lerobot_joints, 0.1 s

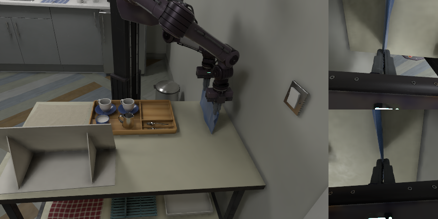R joints 79 21 -116 79 -56 -6 23, 496 -99 125, 5 4 -100, 81 58 6, 2. L joints -5 -3 -12 99 -71 -97 -152, 369 78 124, 5 4 -100, -81 -58 -7, 2. Torso joints 940. Base. Camera 701 -1008 758, -38 72 -58, 86 51 7
{"right_j1.pos": 79.1, "right_j2.pos": 21.3, "right_j3.pos": -115.8, "right_j4.pos": 78.9, "right_j5.pos": -55.6, "right_j6.pos": -6.3, "right_j7.pos": 22.8, "right_grip.pos": 2, "left_j1.pos": -4.6, "left_j2.pos": -3.2, "left_j3.pos": -12.4, "left_j4.pos": 99.0, "left_j5.pos": -71.1, "left_j6.pos": -97.2, "left_j7.pos": -151.8, "left_grip.pos": 2, "t1.pos": 940.3, "forward.pos": 0.0, "left.pos": 0.0, "turn_left.pos": 0.0}

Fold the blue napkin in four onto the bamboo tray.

{"right_j1.pos": 79.1, "right_j2.pos": 21.3, "right_j3.pos": -115.8, "right_j4.pos": 78.8, "right_j5.pos": -55.6, "right_j6.pos": -6.3, "right_j7.pos": 22.7, "right_grip.pos": 1, "left_j1.pos": -4.6, "left_j2.pos": -3.3, "left_j3.pos": -12.3, "left_j4.pos": 99.0, "left_j5.pos": -71.1, "left_j6.pos": -97.4, "left_j7.pos": -151.8, "left_grip.pos": 1, "t1.pos": 940.4, "forward.pos": 0.0, "left.pos": 0.0, "turn_left.pos": 0.0}
